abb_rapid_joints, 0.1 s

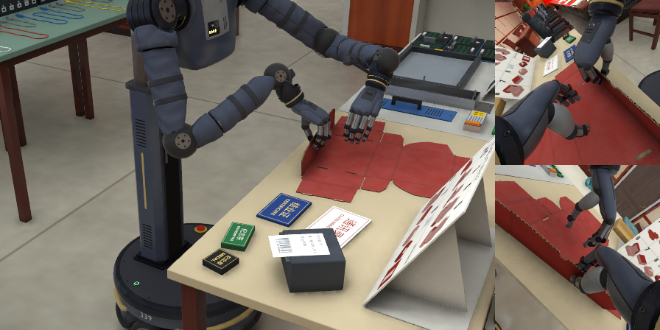R joints 20 13 -47 118 2 -87 34, 454 -11 845, 5 1 -100, 95 30 5, 0, tips 16 41 123, 21 54 126, 5 52 124, -13 51 123, -28 51 109. L joints 52 24 -51 77 86 -79 -48, 536 57 868, -14 -4 -99, -5 100 -3, 54, tips 15 -12 124, 21 -80 125, 4 -82 125, -12 -81 122, -28 -82 109. Torso joints 700. Base. Camera 1098 -1535 1624, -44 77 -46, 87 50 1
T_ROB_R: MoveAbsJ [19.5,13.5,-46.9,117.9,1.8,-87.3,34.1], vmax, fine, tool0;
T_ROB_R: g_MoveTo 0.0;
T_ROB_R: Set_thumb [16.1,41.2,123.2];
T_ROB_R: Set_index [20.8,53.7,125.6];
T_ROB_R: Set_middle [4.7,52.3,124.0];
T_ROB_R: Set_ring [-12.8,50.7,122.7];
T_ROB_R: Set_little [-27.8,50.6,109.4];
T_ROB_L: MoveAbsJ [51.7,24.2,-51.5,77.0,85.7,-78.6,-47.9], vmax, fine, tool0;
T_ROB_L: g_MoveTo 54.4;
T_ROB_L: Set_thumb [15.3,-11.6,124.2];
T_ROB_L: Set_index [20.7,-79.8,125.1];
T_ROB_L: Set_middle [3.8,-82.1,125.0];
T_ROB_L: Set_ring [-12.3,-80.6,121.6];
T_ROB_L: Set_little [-27.7,-81.8,109.3];
Set_torso [699.8];
Set_base [0.0,0.0,0.0];

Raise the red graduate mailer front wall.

T_ROB_R: MoveAbsJ [18.9,13.4,-47.3,118.4,1.0,-87.9,34.7], vmax, fine, tool0;
T_ROB_R: Set_thumb [18.9,71.0,107.4];
T_ROB_R: Set_index [19.8,33.0,115.7];
T_ROB_R: Set_middle [4.7,44.3,120.0];
T_ROB_R: Set_ring [-11.8,43.7,119.7];
T_ROB_R: Set_little [-27.7,50.6,109.4];
T_ROB_L: MoveAbsJ [45.7,33.2,-45.2,86.7,90.7,-74.3,-49.2], vmax, fine, tool0;
T_ROB_L: g_MoveTo 46.0;
T_ROB_L: Set_thumb [15.3,-19.6,124.2];
T_ROB_L: Set_index [20.7,-74.8,125.1];
T_ROB_L: Set_middle [3.8,-81.1,125.0];
T_ROB_L: Set_ring [-12.3,-80.0,121.5];
T_ROB_L: Set_little [-27.7,-81.7,109.6];
